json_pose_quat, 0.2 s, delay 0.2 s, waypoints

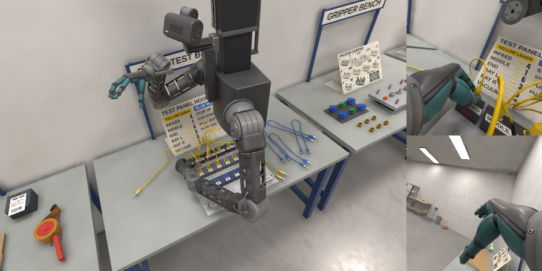R 440 58 617, 47 60 -65, 63 28 72, 96, tips 15 -12 123, 21 106 124, 4 106 125, -13 107 122. L 260 -73 65, -41 -76 -51, -81 56 -18, 0, tips 19 -38 124, 16 -60 125, 7 -45 63, -10 -43 56. Base. Camera 331 868 1109, -14 -72 -68, -96 27 -9
{"right": {"position": [0.440, 0.058, 0.617], "rotation": [0.073, 0.432, 0.798, 0.414], "gripper": 0.096, "thumb": [0.015, -0.012, 0.123], "index": [0.021, 0.106, 0.124], "middle": [0.004, 0.106, 0.125], "ring": [-0.013, 0.107, 0.122]}, "left": {"position": [0.260, -0.073, 0.065], "rotation": [0.397, 0.362, -0.790, 0.296], "gripper": 0.000, "thumb": [0.019, -0.038, 0.124], "index": [0.016, -0.060, 0.125], "middle": [0.007, -0.045, 0.063], "ring": [-0.010, -0.043, 0.056]}, "base": [0.000, 0.000, 0.000]}

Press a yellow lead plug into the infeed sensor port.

{"right": {"position": [0.439, 0.059, 0.616], "rotation": [0.071, 0.434, 0.799, 0.411]}, "left": {"position": [0.257, -0.069, 0.050], "rotation": [0.392, 0.359, -0.792, 0.300], "thumb": [0.019, -0.070, 0.107], "index": [0.023, -0.027, 0.107], "middle": [0.007, -0.044, 0.063]}}
